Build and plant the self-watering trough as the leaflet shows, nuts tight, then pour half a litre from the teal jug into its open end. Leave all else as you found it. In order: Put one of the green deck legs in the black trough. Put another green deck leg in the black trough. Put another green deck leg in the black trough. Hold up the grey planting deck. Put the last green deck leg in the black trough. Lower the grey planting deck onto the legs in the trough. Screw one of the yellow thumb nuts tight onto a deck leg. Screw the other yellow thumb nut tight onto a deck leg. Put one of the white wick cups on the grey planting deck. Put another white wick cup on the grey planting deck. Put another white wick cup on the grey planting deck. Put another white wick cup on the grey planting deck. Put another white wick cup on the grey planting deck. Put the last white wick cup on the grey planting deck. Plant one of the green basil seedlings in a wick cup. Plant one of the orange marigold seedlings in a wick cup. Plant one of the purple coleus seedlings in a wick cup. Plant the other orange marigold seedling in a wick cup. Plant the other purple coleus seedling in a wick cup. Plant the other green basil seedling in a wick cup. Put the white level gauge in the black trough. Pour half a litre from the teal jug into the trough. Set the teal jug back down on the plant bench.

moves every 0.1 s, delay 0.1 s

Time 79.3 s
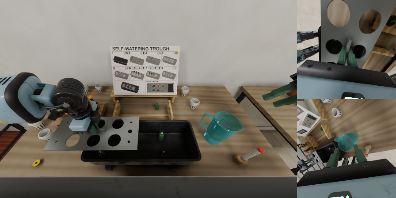C545 R613573314461589523588543480046e649545229 L447608303500600500499500600007e376544274 E500546

R476498514501497507500e495521522
R474504515499496505500e493519527
R472523516494495504500e492522532 L500508497
R475513515495495502500e492514530
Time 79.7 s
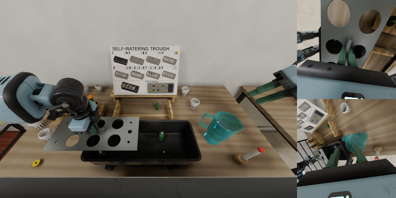C545 R602575320450584520583553484046e648554238 L446608302499600500499500600007e376543273 E500546

R474508513496495500500e490508530
R473508511495495498500e489504530
R473506511495494496500e488500531
R473504512496494495500e487497531
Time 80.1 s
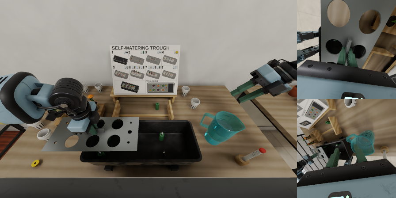C545 R591579325450586510585551487046e644558250 L447607301500600500499500600007e376544273 E500546

R474501512497494494500e486493530
R476500510497494493500e486490528
R478498509498495492500e486487527
R480497509499495491500e486485525
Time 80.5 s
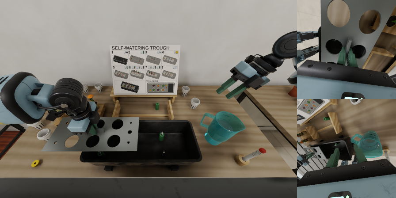C545 R580579330458591501590542493046e637555263 L446607301500600500499500600007e376544273 E500546

R483495508499496490500e485483523
R486494507499497490500e485481520
R488494507500497490500e486481518
R491494506500497490500e486481516
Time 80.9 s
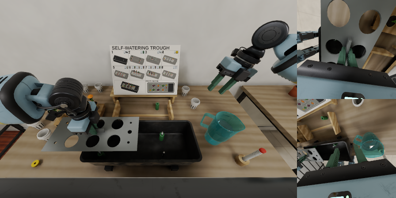C545 R573577333470595498595530497046e631548273 L446607301500600500499500600007e376544273 E500546

R492493506500498490500e487481514
R494491506501499490500
R496494504501499491500e489484509
R497491504502499492500
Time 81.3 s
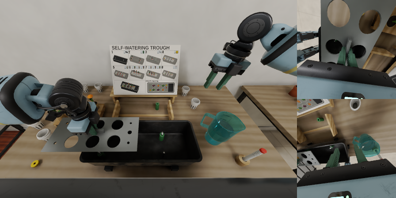C545 R570574335485599497599515500046e625540279 L446607301500600500499500600007e376544273 E500546

R498492503501500493500e492483505
R499497503500500493500
R500495503501500495500
R500495502501500496500e496491501
